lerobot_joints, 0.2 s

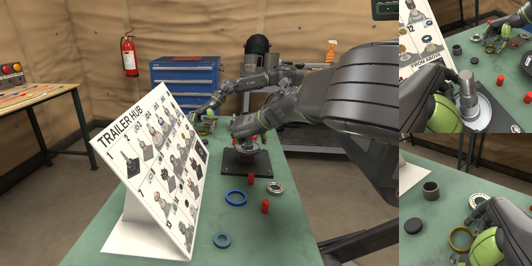R joints 81 61 -87 90 -82 40 -156, 568 -243 16, -6 48 -88, 99 14 1, 34, tips 15 14 124, 15 80 125, 6 44 74, -10 40 67, -22 39 60. L joints -61 146 64 130 55 -40 116, 388 -31 97, -11 -51 -85, -97 24 -2, 59, tips 16 4 124, 15 -96 125, 6 -44 67, -10 -42 58, -22 -41 53. Torso joints 323. Base. Camera 428 629 423, 16 -89 -43, -99 -17 -2
{"right_j1.pos": 80.9, "right_j2.pos": 60.8, "right_j3.pos": -86.8, "right_j4.pos": 89.6, "right_j5.pos": -81.6, "right_j6.pos": 40.2, "right_j7.pos": -155.9, "right_grip.pos": 35, "right_thumb_x.pos": 15.1, "right_thumb_y.pos": 13.5, "right_thumb_z.pos": 124.3, "right_index_x.pos": 14.7, "right_index_y.pos": 80.3, "right_index_z.pos": 125.0, "right_middle_x.pos": 6.2, "right_middle_y.pos": 43.8, "right_middle_z.pos": 74.4, "right_ring_x.pos": -9.7, "right_ring_y.pos": 40.4, "right_ring_z.pos": 66.6, "right_little_x.pos": -21.6, "right_little_y.pos": 39.3, "right_little_z.pos": 59.8, "left_j1.pos": -60.9, "left_j2.pos": 146.2, "left_j3.pos": 64.4, "left_j4.pos": 130.4, "left_j5.pos": 54.9, "left_j6.pos": -39.7, "left_j7.pos": 115.7, "left_grip.pos": 61, "left_thumb_x.pos": 15.6, "left_thumb_y.pos": 3.5, "left_thumb_z.pos": 124.2, "left_index_x.pos": 15.0, "left_index_y.pos": -96.3, "left_index_z.pos": 125.3, "left_middle_x.pos": 6.1, "left_middle_y.pos": -44.0, "left_middle_z.pos": 67.1, "left_ring_x.pos": -9.9, "left_ring_y.pos": -41.9, "left_ring_z.pos": 58.0, "left_little_x.pos": -21.8, "left_little_y.pos": -40.6, "left_little_z.pos": 52.6, "t1.pos": 323.2, "forward.pos": 0.0, "left.pos": 0.0, "turn_left.pos": 0.0}

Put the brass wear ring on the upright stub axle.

{"right_j1.pos": 81.0, "right_j2.pos": 60.8, "right_j3.pos": -86.8, "right_j4.pos": 89.6, "right_j5.pos": -81.6, "right_j6.pos": 40.2, "right_j7.pos": -155.9, "right_grip.pos": 35, "right_thumb_x.pos": 15.3, "right_thumb_y.pos": 12.6, "right_thumb_z.pos": 124.5, "right_index_x.pos": 14.6, "right_index_y.pos": 80.5, "right_index_z.pos": 125.0, "right_middle_x.pos": 6.2, "right_middle_y.pos": 43.8, "right_middle_z.pos": 74.5, "right_ring_x.pos": -9.8, "right_ring_y.pos": 40.4, "right_ring_z.pos": 66.7, "right_little_x.pos": -21.4, "right_little_y.pos": 39.3, "right_little_z.pos": 59.8, "left_j1.pos": -60.4, "left_j2.pos": 146.2, "left_j3.pos": 64.4, "left_j4.pos": 130.3, "left_j5.pos": 55.6, "left_j6.pos": -39.5, "left_j7.pos": 115.4, "left_grip.pos": 60, "left_thumb_x.pos": 14.7, "left_thumb_y.pos": 2.5, "left_thumb_z.pos": 124.2, "left_index_x.pos": 15.3, "left_index_y.pos": -96.2, "left_index_z.pos": 125.3, "left_middle_x.pos": 6.1, "left_middle_y.pos": -44.0, "left_middle_z.pos": 73.1, "left_ring_x.pos": -9.9, "left_ring_y.pos": -40.9, "left_ring_z.pos": 64.0, "left_little_x.pos": -21.8, "left_little_y.pos": -40.6, "left_little_z.pos": 56.6, "t1.pos": 323.2, "forward.pos": 0.0, "left.pos": -0.1, "turn_left.pos": 0.0}
